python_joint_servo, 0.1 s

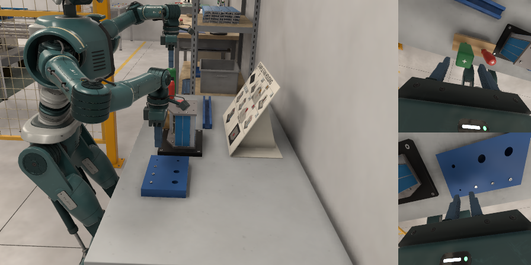R joints 77 59 -86 128 -99 89 70, 346 -209 901, 0 0 -100, 0 -100 0, 22. L joints 125 69 -108 125 -71 95 61, 344 277 1052, 0 0 -100, 9 -100 0, 66. Torso joints 382. Base. Camera 474 -1288 1390, 0 92 -39, 100 1 4
right.servo_j([1.342, 1.023, -1.494, 2.243, -1.736, 1.553, 1.217])
right.gripper.move(0.022)
left.servo_j([2.180, 1.201, -1.879, 2.188, -1.246, 1.665, 1.056])
left.gripper.move(0.066)
torso.move(0.382)
base.move(0.000, 0.000, 0.000)

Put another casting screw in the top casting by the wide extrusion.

right.servo_j([1.265, 1.102, -1.533, 2.230, -1.826, 1.472, 1.139])
left.servo_j([2.180, 1.201, -1.880, 2.188, -1.246, 1.665, 1.056])
